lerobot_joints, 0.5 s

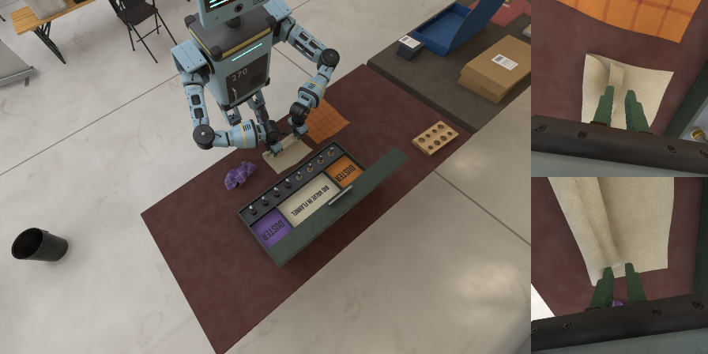R joints 81 30 -88 98 -111 84 -21, 440 -117 867, 0 0 -100, 100 1 0, 18. L joints 85 20 -94 92 73 -81 -15, 439 53 868, 0 -1 -100, 100 1 0, 18. Torso joints 494. Base. Camera 1061 -513 2036, -41 21 -89, 60 80 -9
{"right_j1.pos": 80.7, "right_j2.pos": 29.7, "right_j3.pos": -88.1, "right_j4.pos": 97.9, "right_j5.pos": -110.5, "right_j6.pos": 83.5, "right_j7.pos": -21.5, "right_grip.pos": 16, "left_j1.pos": 85.2, "left_j2.pos": 19.9, "left_j3.pos": -93.9, "left_j4.pos": 92.4, "left_j5.pos": 72.5, "left_j6.pos": -80.6, "left_j7.pos": -15.2, "left_grip.pos": 16, "t1.pos": 493.8, "forward.pos": 0.0, "left.pos": 0.0, "turn_left.pos": 0.0}

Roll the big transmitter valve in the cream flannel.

{"right_j1.pos": 81.1, "right_j2.pos": 28.7, "right_j3.pos": -87.8, "right_j4.pos": 95.2, "right_j5.pos": -110.0, "right_j6.pos": 83.4, "right_j7.pos": -23.2, "right_grip.pos": 30, "left_j1.pos": 85.4, "left_j2.pos": 19.1, "left_j3.pos": -93.6, "left_j4.pos": 89.9, "left_j5.pos": 72.9, "left_j6.pos": -80.6, "left_j7.pos": -16.9, "left_grip.pos": 30, "t1.pos": 493.8, "forward.pos": -0.1, "left.pos": -0.1, "turn_left.pos": 0.0}
